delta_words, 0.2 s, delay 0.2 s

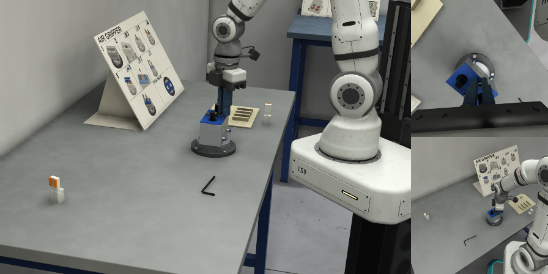R 72 567 1598, 0 100 0, 61 0 -79, 8. Base. Camera 681, 1 37 93, 100 -4 0

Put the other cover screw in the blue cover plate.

R right 1 near 4 cw 52 open 1 B500500500
